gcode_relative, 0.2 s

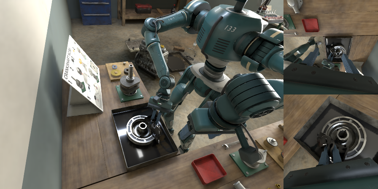R 488 124 75, 42 35 -84, 64 -77 0, 13. L 535 347 334, -8 -19 -98, 91 -42 0, 76. Base. Camera 819 443 699, -42 -58 -70, -86 49 11

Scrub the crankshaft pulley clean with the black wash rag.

T1 G91 G1 X13.0 Y-37.7 Z0.3 A0.0 B0.0 C0.0 S7.6
